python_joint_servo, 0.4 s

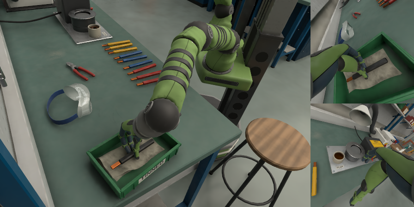R joints -48 36 -24 79 -28 45 42, 682 34 216, 0 0 -100, 100 0 0, 118, tips 15 -28 141, 23 110 144, 6 110 144. L joints 53 48 -52 43 -116 -93 56, 347 897 27, -3 13 -99, -82 56 10, 15, tips 15 -28 147, 23 -57 143, 6 -58 144. Torso joints 397. Camera 251 1271 599, 9 -73 -68, -97 -20 9
right.servo_j([-0.846, 0.637, -0.414, 1.387, -0.492, 0.792, 0.725])
right.gripper.move(0.118)
right.move_thumb(0.015, -0.028, 0.141)
right.move_index(0.023, 0.110, 0.144)
right.move_middle(0.006, 0.110, 0.144)
left.servo_j([0.918, 0.829, -0.908, 0.756, -2.023, -1.628, 0.977])
left.gripper.move(0.015)
left.move_thumb(0.015, -0.028, 0.147)
left.move_index(0.023, -0.057, 0.143)
left.move_middle(0.006, -0.058, 0.144)
torso.move(0.397)

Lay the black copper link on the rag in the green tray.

left.gripper.move(0.021)
left.move_thumb(0.015, -0.024, 0.147)
left.move_index(0.023, -0.060, 0.143)
left.move_middle(0.006, -0.061, 0.143)
